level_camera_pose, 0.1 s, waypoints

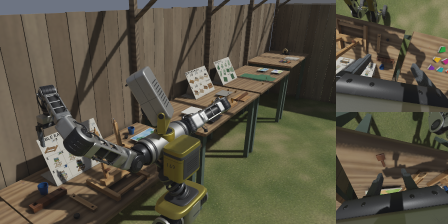R 135 945 1799, -48 88 -1, -14 -9 -99, 50. L -489 559 1067, 0 100 0, -61 0 -79, 110. Base. Camera 1036, 0 38 93, 100 0 0
R534736700452588499486491401050 L378640517500600500439500421110 B500500500

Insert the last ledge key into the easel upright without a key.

R542741704454588507483499401050
